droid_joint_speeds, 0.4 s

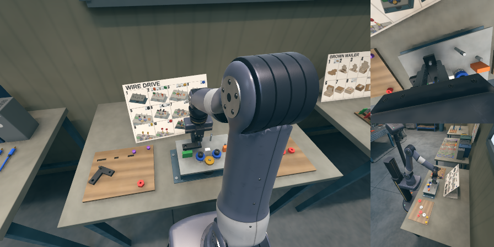R joints -2 24 99 0 57 3, 447 14 120, 0 0 -100, -1 -100 0, 25. Torso joints 500. Base. Head -10 46. Camera 20 140 677, 69 -12 -72, -17 -99 0

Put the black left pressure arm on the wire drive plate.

[0.00, 0.13, 0.07, 0.00, -0.20, 0.00, 1.00, 0.000, 0.000, 0.000, 0.000, 0.00, 0.00]
